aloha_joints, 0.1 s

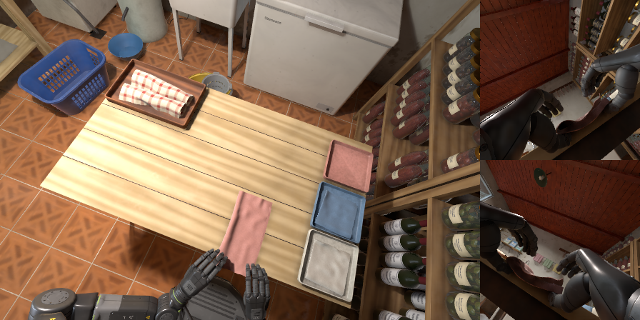R joints 43 37 -112 110 -85 -83 120, 368 -39 18, 87 38 -31, 28 13 95, 44, tips 15 17 124, 21 76 125, 4 76 125, -12 77 122, -27 79 109. L joints 18 44 -81 112 -100 -61 123, 364 60 17, 86 -39 -32, -28 15 -95, 44, tips 15 -17 124, 21 -76 125, 4 -77 125, -13 -77 122, -27 -78 109. Torso joints 330. Base. Camera 377 81 858, 39 5 -92, 35 -93 9
[0.309, 0.763, -1.406, 1.946, -1.742, -1.061, 2.150, 0.46, 0.015, -0.017, 0.124, 0.021, -0.076, 0.125, 0.004, -0.077, 0.125, -0.013, -0.077, 0.122, -0.027, -0.078, 0.109, 0.745, 0.649, -1.949, 1.917, -1.487, -1.444, 2.087, 0.46, 0.015, 0.017, 0.124, 0.021, 0.076, 0.125, 0.004, 0.076, 0.125, -0.012, 0.077, 0.122, -0.027, 0.079, 0.109, 0.330, 0.000, 0.000, 0.000]

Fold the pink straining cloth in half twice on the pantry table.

[0.309, 0.763, -1.406, 1.945, -1.742, -1.061, 2.151, 0.35, 0.015, -0.023, 0.124, 0.021, -0.072, 0.125, 0.004, -0.072, 0.125, -0.013, -0.071, 0.122, -0.027, -0.074, 0.109, 0.745, 0.648, -1.949, 1.915, -1.488, -1.444, 2.088, 0.36, 0.014, 0.022, 0.124, 0.021, 0.071, 0.125, 0.004, 0.071, 0.125, -0.012, 0.071, 0.122, -0.027, 0.074, 0.109, 0.330, 0.000, 0.000, 0.000]
